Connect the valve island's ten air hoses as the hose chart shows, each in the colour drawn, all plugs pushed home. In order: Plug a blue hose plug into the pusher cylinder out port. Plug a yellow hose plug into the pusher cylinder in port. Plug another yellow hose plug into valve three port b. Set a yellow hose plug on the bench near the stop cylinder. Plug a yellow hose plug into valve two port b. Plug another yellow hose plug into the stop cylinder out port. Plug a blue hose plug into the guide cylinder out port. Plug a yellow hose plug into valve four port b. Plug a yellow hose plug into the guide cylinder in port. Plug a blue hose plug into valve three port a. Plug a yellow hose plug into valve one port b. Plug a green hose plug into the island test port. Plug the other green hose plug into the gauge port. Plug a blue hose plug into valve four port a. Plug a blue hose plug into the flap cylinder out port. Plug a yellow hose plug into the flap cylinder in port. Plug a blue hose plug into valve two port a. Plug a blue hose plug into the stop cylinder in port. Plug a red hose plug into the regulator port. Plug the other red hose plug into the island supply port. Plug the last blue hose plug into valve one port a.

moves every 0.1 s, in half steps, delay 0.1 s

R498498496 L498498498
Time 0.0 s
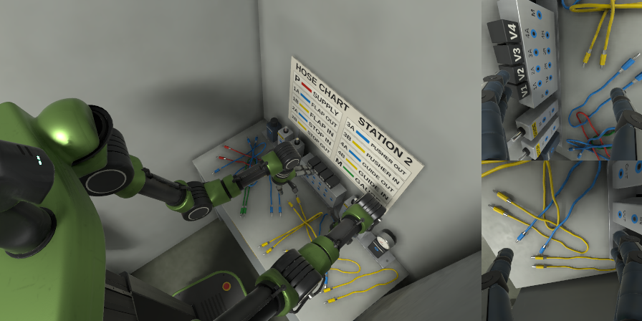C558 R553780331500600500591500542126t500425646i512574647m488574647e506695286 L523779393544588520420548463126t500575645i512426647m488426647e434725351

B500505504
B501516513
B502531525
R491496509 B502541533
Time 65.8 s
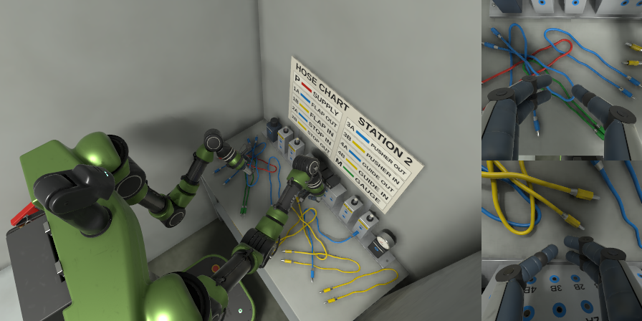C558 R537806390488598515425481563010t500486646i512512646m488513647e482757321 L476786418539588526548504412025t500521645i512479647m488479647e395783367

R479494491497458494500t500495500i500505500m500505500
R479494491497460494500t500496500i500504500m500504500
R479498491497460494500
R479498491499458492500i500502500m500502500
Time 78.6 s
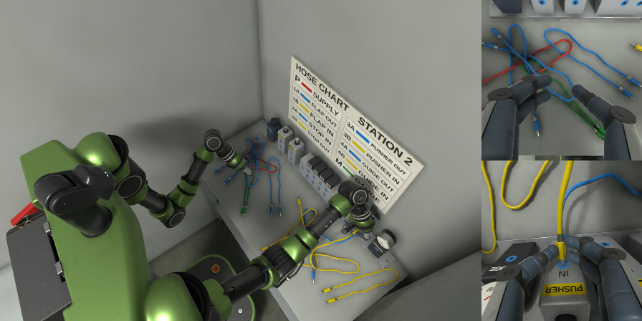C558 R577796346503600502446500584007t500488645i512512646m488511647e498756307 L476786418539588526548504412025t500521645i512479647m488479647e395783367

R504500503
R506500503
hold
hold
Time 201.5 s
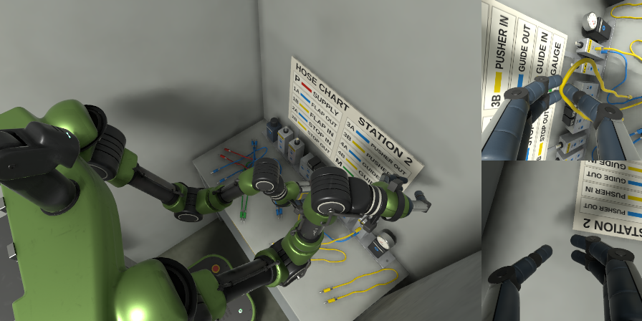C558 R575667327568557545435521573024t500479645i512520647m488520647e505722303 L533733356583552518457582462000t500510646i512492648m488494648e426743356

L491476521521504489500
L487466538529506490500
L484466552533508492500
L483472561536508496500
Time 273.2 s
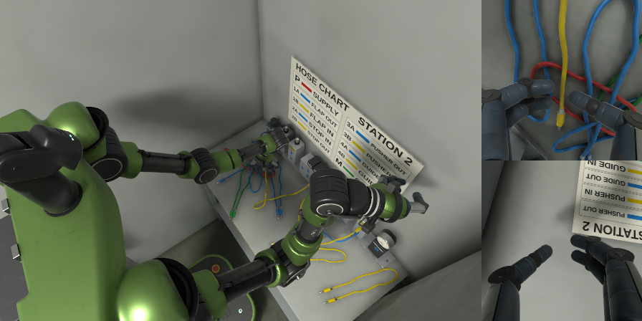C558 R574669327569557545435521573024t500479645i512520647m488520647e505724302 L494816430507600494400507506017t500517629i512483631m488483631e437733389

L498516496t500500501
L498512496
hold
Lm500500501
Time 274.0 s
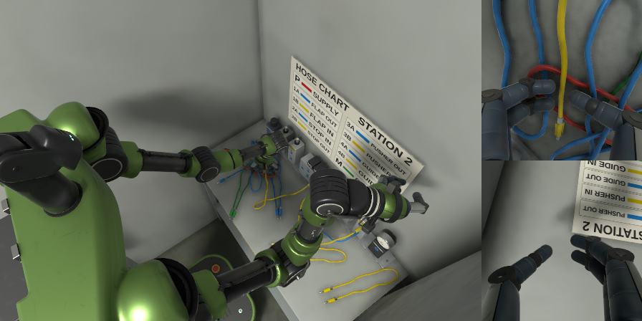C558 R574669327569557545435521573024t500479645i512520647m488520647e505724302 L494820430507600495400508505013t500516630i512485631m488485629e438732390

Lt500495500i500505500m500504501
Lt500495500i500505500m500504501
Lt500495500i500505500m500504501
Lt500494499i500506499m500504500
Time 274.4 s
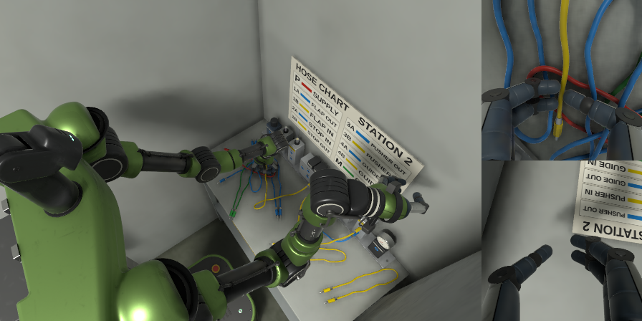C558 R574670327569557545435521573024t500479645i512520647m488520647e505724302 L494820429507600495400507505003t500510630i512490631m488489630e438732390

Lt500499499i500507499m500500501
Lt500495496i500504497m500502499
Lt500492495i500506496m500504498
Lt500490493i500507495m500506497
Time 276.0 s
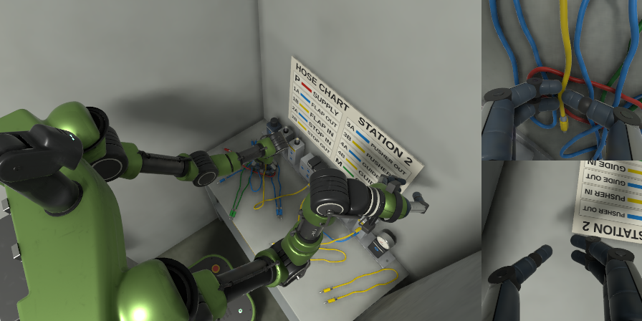C558 R574669327569557545435521573024t500479645i512520647m488520647e505724303 L493817429506600495403507522000t500508630i512492631m488491630e435736387

L494488501506514499500
L496492500504510500500
L496494500
L498498500
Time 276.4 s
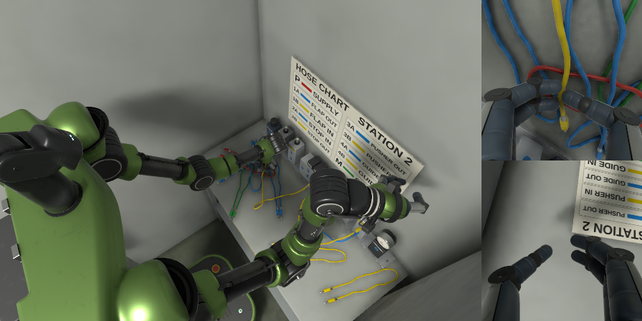C558 R574669327569557545435521573024t500479645i512520647m488520647e505724302 L493815430506600497405507532000t500508630i512492631m488491630e432738384

hold
hold
hold
L498496500502506500500
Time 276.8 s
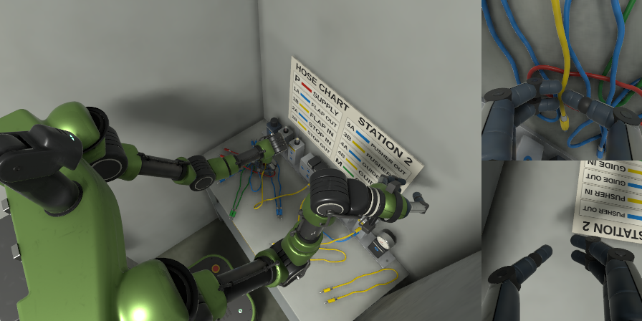C558 R574670327569557545435521573024t500479645i512520647m488520647e505724302 L493815430506600498406507532000t500508630i512492631m488491630e432738384

L498492500506510497500
L496488502510518497500
L496486502512524497500
L497484504514528496500
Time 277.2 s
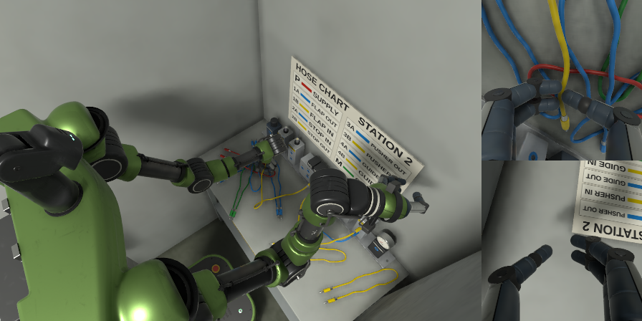C558 R574670327568557545435521573024t500479645i512520647m488520647e505724302 L493814431507600501408507540000t500508630i512492631m488491630e431740383

L497486506514530496500
L497488508512530497500
L497490510512530497500
L498494512512530497500
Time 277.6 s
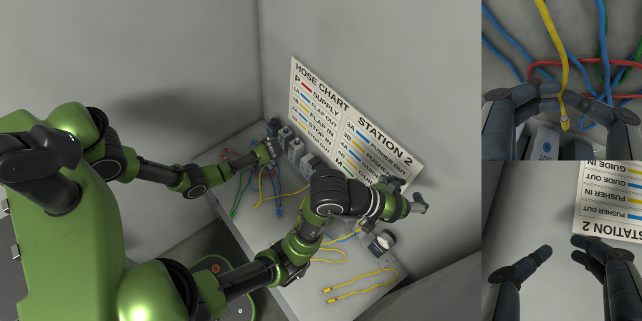C558 R574669327569557545435521573024t500479645i512520647m488520647e505724302 L493812432510599507417505556000t500508630i512492631m488491630e426743379

L498496512510532497500
L498498514509532495500
L498498516507532495500
L496500517507532495500
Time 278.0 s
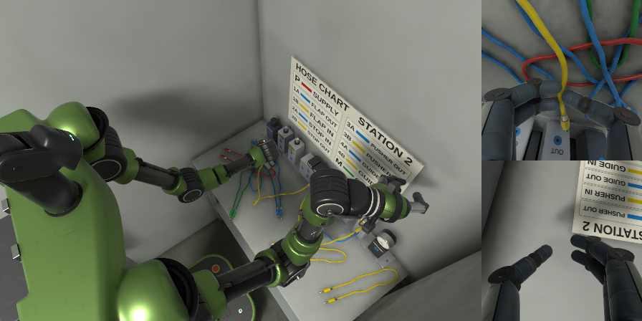C558 R574669327568557545435521573024t500479645i512520647m488520647e505724302 L493811435514598510430503572000t500508630i512492631m488491630e421746377

L496500519507532495500
L495500521507532495500
L495500523505530495500
L495502521506528497500
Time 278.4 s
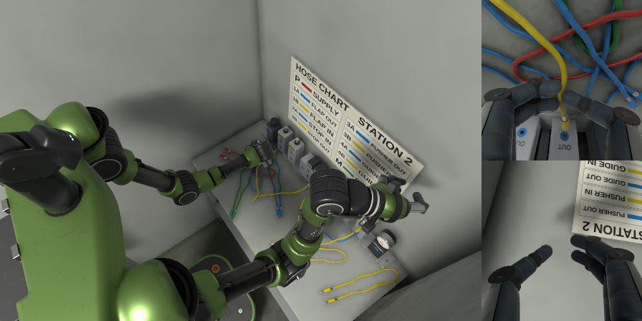C558 R574669327569557545435521573024t500479645i512520647m488520647e505724302 L493811439519598511446501584000t500508630i512492631m488491630e417748376

L496502517504524498500
L498502512504518498500
L499500510502512498500
L499500506
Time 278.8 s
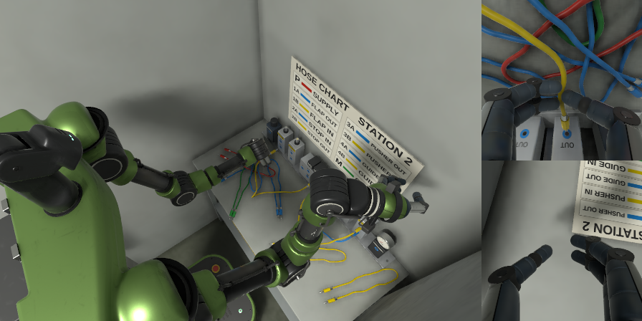C558 R574669327569557545435521573024t500479645i512520647m488520647e505724302 L493812442522597510458500591000t500508630i512492631m488491630e414749375

hold
hold
hold
L502502502502502498500
L507504505501504496500
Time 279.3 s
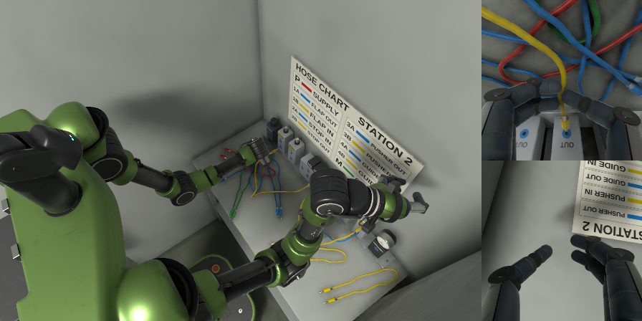C558 R574669327569557545435521573024t500479645i512520647m488520647e505724302 L493812442522597510460500592000t500508630i512492631m488491630e414749376

L509502507
L509500507
L509498507
L509498507
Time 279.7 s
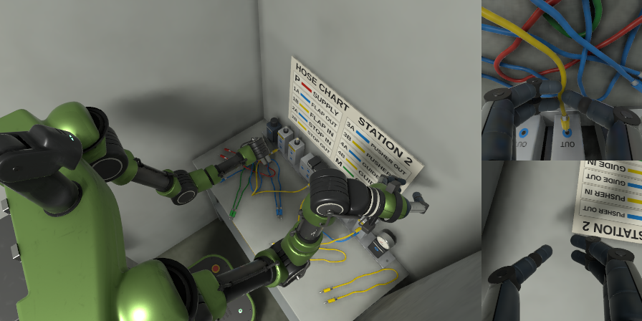C558 R574669327569557545435521573024t500479645i512520647m488520647e505724302 L494813444524597510462500592000t500508630i512492631m488491630e414748376

L509498505
L506498503
L504498503
L504498503
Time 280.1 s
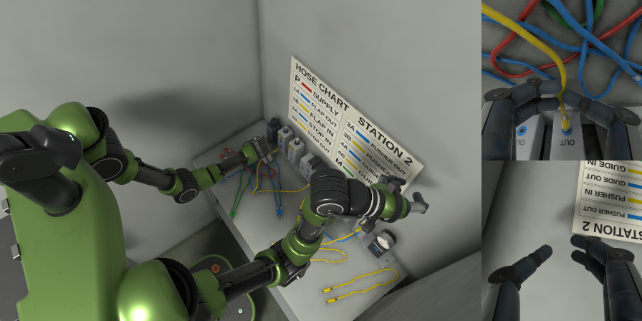C558 R574670327569557545435521573024t500479645i512520647m488520647e505724302 L496813445524597510462500592000t500508630i512492631m488491630e416747377

L504498503
L504498501
L504498503
L504498503
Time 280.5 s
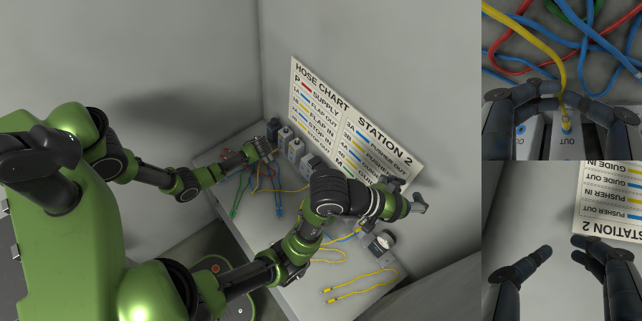C558 R574669327569557545435521573024t500479645i512520647m488520647e505724303 L497813445524597510461500592000t500508630i512492631m488491630e417747378

hold
hold
hold
L502500498
L502502498
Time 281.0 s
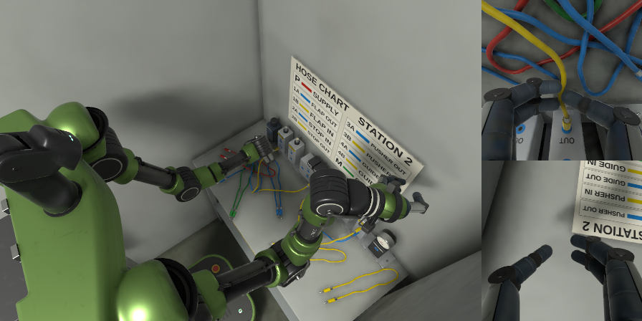C558 R574669327569557545435521573024t500479645i512520647m488520647e505724303 L498813446524597510461500592000t500508630i512492631m488491630e418747379

L504504498
L504506498
hold
hold
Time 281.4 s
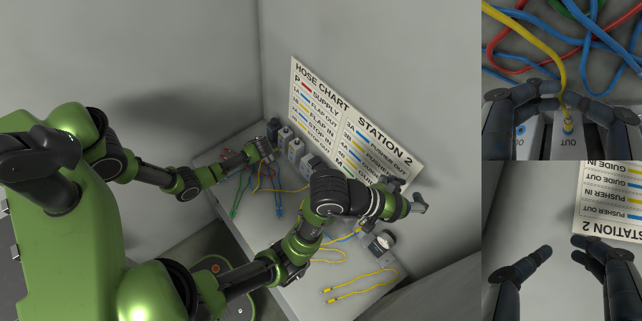C558 R574669327569557545435521573024t500479645i512520647m488520647e505724302 L498814445524597510461500592000t500508630i512492631m488492630e418746379

hold
L502496504499496504500t500492495i500507496
L505496507497492508500t500495496i500505497m500503499
L511494511494486513500t500500498i500501498m500499500
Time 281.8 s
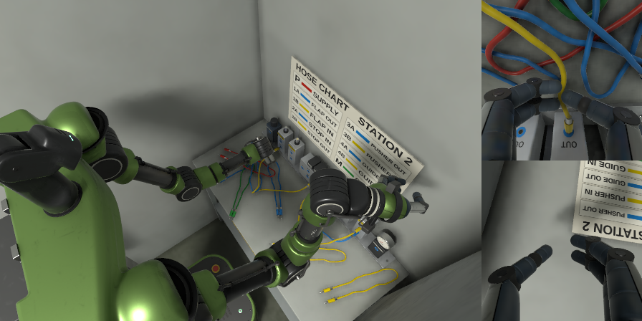C558 R574669327569557545435521573024t500479645i512520647m488520647e505724302 L498814445523597510461500592000t500508630i512491631m488492630e419746379

L514492514494484515500t500504499i500497499m500497501
L518490516494484515500t500506499i500496499m500495501
L518490518494486513500t500506500
L518492518493488511500t500508501i500496499m500495501
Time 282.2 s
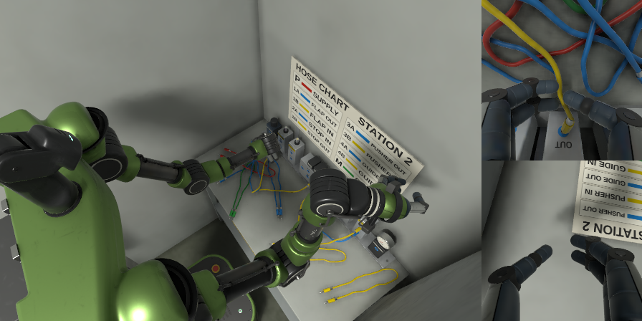C558 R574669327569557545435521573024t500479645i512520647m488520647e505724302 L500814447515599508453500588006t500511629i512487632m488490630e428741384

L518492518493490511500i500497498
L518492516495492509500t500505500
L516494512497494506500t500500499m500499500
L509496507t500498500i500501501
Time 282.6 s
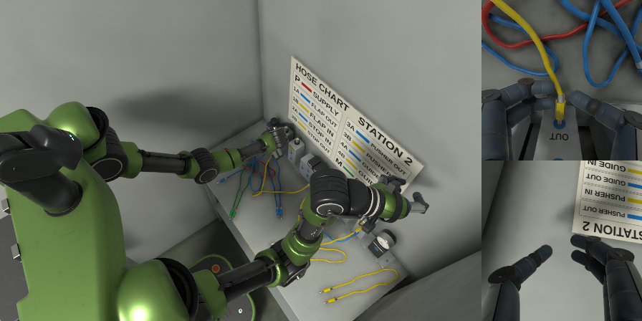C558 R574669327569557545435521573024t500479645i512520647m488520647e505724302 L504813451508600505447500585018t500519630i512483630m488485631e438732390

L502496502498498502500
hold
hold
hold
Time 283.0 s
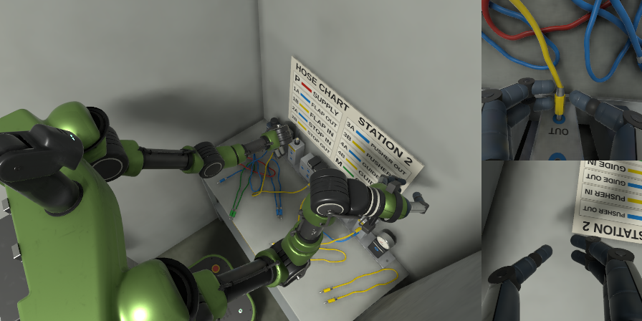C558 R574670327569557545435521573024t500479645i512520647m488520647e505724302 L506812452506600504446500584016t500517630i512484631m488485631e442728392

hold
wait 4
L500498496507496491500
L501500494510492485500t500496500i500504500m500505500
L499500494510494487500t500495500i500505500
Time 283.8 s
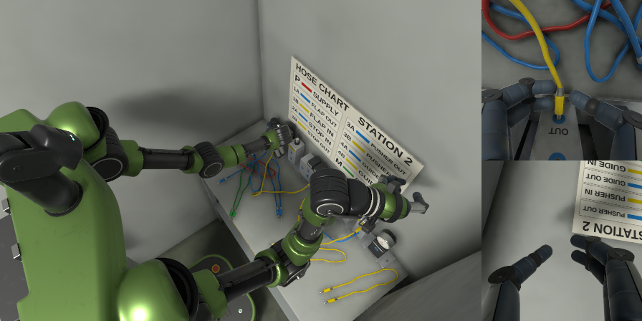C558 R574670327569557545435521573024t500479645i512520647m488520647e505724302 L506812452507600505445500584015t500517630i512484631m488485631e441729392

L500498498505496491500t500495500i500505500m500505500
L498498498t500499500i500505500m500500499
Lt500500499i500505499m500500499
Lt500495497i500503498m500504498
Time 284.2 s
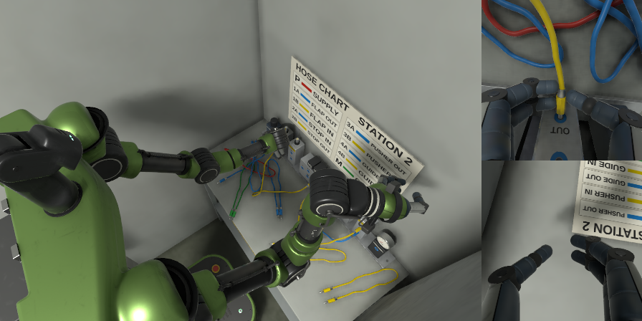C558 R574669327569557545435521573024t500479645i512520647m488520647e505724302 L506813451513599509442500582009t500514630i512489631m488487632e437733389

Lt500489493i500507496m500509496
Lt500483489i500511493m500513493
Lt500483488i500512492m500514492
hold
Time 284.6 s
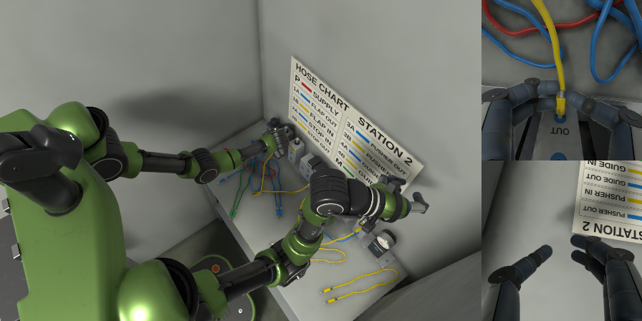C558 R574670327569557545435521573024t500479645i512520647m488520647e505724302 L506813451513599509442500582006t500512629i512490631m488488630e437733389

L498496500500502502500i500512493
L496494502497508506500t500485490m500513493
L495494505493516511500
L497494506
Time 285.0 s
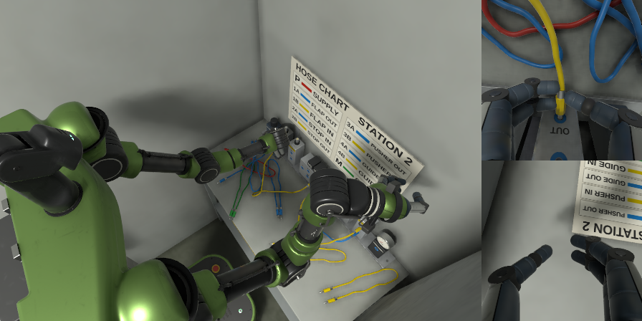C558 R574669327569557545435521573024t500479645i512520647m488520647e505724302 L506813451512599508444500583005t500511628i512490630m488488630e438733389

L500496504497508504500
L504496503
L505496505
L507498505
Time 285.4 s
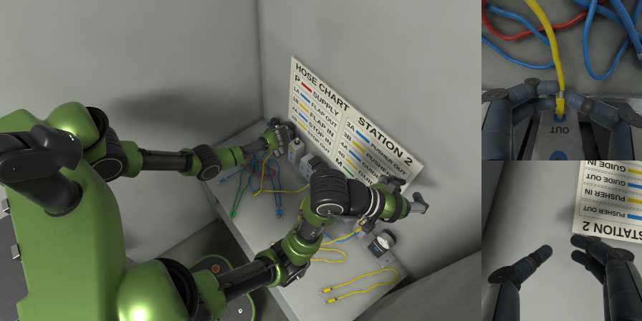C558 R574669327569557545435521573024t500479645i512520647m488520647e505724302 L506812452508600505449500586005t500511628i512490630m488488630e439731391

L507498505
L506498503
L506496503
L507496505
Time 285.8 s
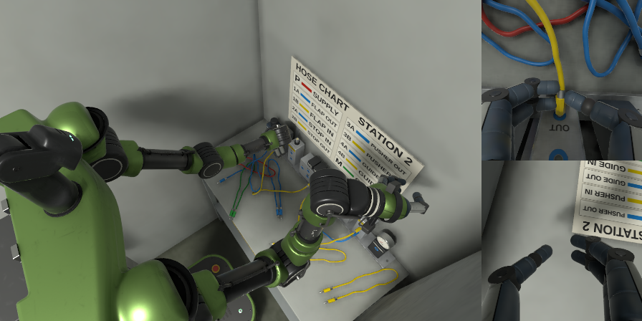C558 R574669327569557545435521573024t500479645i512520647m488520647e505724303 L507812453508600505449500586005t500511628i512490630m488488630e441729392

L509496507
L509496507
L511496507
L509496507
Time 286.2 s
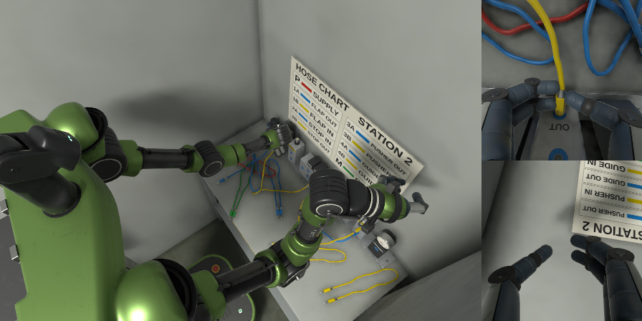C558 R574669327569557545435521573024t500479645i512520647m488520647e505724302 L507812453508600505449500586005t500511628i512490630m488488630e442727393

hold
L507496505
hold
hold
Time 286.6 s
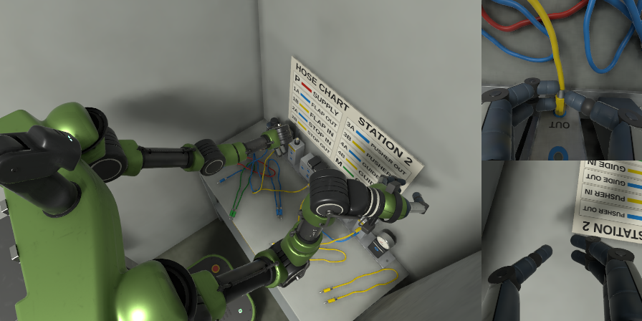C558 R574669327569557545435521573024t500479645i512520647m488520647e505724302 L508812453508600505449500586005t500511628i512490630m488488630e443726393

hold
L504496503
L502496502
L500496500
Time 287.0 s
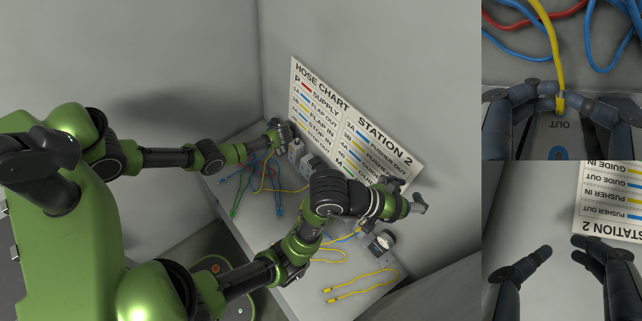C558 R574669327569557545435521573024t500479645i512520647m488520647e505724302 L508812453508600505449500586005t500511628i512490630m488488630e443726394

L498496498
L498496496
hold
hold
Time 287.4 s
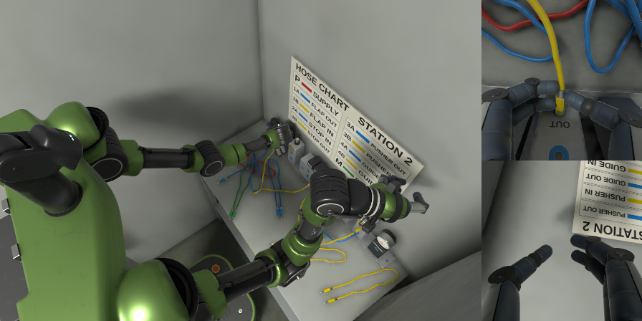C558 R575670327568557545435521573024t500479645i512520647m488520647e505724302 L508812453508600505449500586005t500511628i512490630m488488630e442727393

hold
Lt500487492i500510494m500512494
Lt500494496i500504497m500505497
Lt500503500i500497499m500498499
L498498500t500506501i500494500m500495500
Lt500506502i500494501
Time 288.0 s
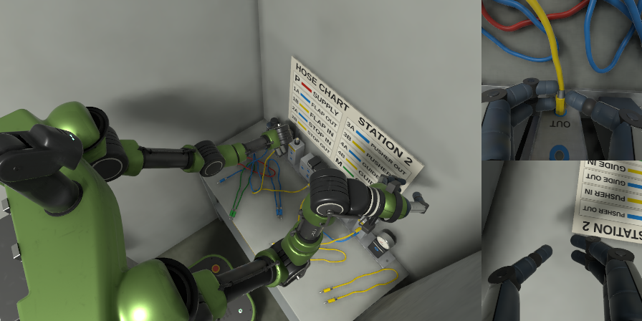C558 R574669327569557545435521573024t500479645i512520647m488520647e505724303 L508812453508600505449500586009t500513628i512488630m488487630e442727393

Lt500506502m500496500
Lt500502501i500498500m500499500
hold
hold
L493484495502500498500
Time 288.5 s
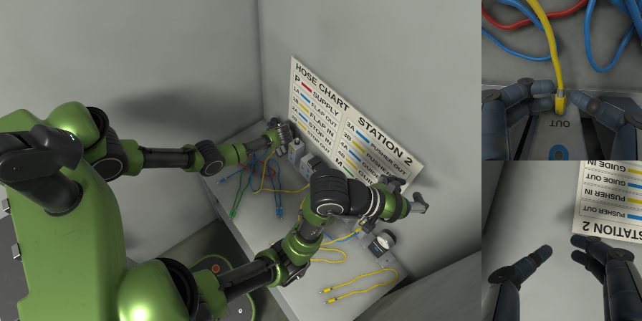C558 R574669327569557545435521573024t500479645i512520647m488520647e505724302 L508812453508600505449500586018t500518630i512483630m488483630e443727393

L489470489501498496500
L481458476501494496500
L479456464502486498500m500499500
L488468451500476502500
